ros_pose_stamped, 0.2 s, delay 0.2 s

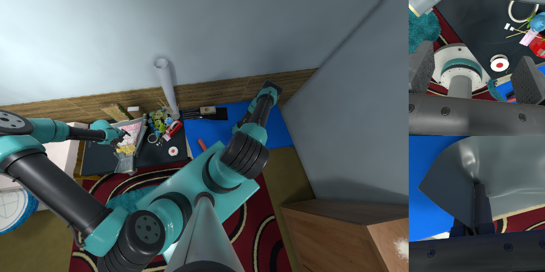R 105 -494 17, -5 -6 -100, -64 -76 8, 2. L 593 216 299, 1 0 -100, 35 -94 0, 94. Camera 14 -34 1165, 29 -22 -93, -61 -79 0
right_pose: {position: {x: 0.1053, y: -0.4943, z: 0.0167}, orientation: {x: 0.939, y: -0.342, z: -0.015, w: 0.035}}
right_gripper: {position: 0.0016}
left_pose: {position: {x: 0.5932, y: 0.2156, z: 0.2993}, orientation: {x: 0.984, y: 0.176, z: 0.004, w: 0.002}}
left_gripper: {position: 0.0940}

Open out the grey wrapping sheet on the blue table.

right_pose: {position: {x: 0.1111, y: -0.4971, z: 0.0163}, orientation: {x: 0.885, y: -0.464, z: -0.017, w: 0.034}}
right_gripper: {position: 0.0004}
left_pose: {position: {x: 0.5931, y: 0.2158, z: 0.2993}, orientation: {x: 0.984, y: 0.176, z: 0.004, w: 0.002}}
